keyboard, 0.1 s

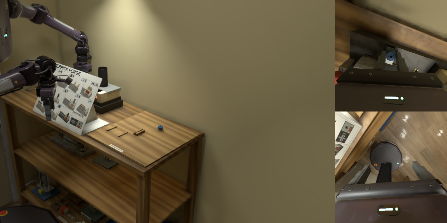R -469 588 1233, 0 100 0, 21 0 -98, 110. L -508 699 1953, 0 100 0, 92 0 -40, 25. Base. Camera 776, 2 41 91, 100 -6 0

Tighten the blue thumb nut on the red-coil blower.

L> e11 x25
